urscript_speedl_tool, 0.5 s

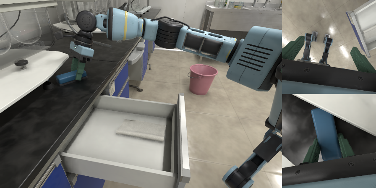R -258 294 571, -30 91 -29, -67 2 74, 42. L 252 85 161, 0 100 0, -57 0 82, 110. Camera 1111, 1 55 83, 100 -2 0

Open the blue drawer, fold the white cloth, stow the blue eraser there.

speedl(in_tool([-0.019, -0.042, -0.046, 0.00, 0.00, 0.00]), a=5) # right
rq_move(181) # right
speedl(in_tool([0.000, 0.000, 0.000, 0.00, 0.00, 0.00]), a=5) # left
rq_move(0) # left
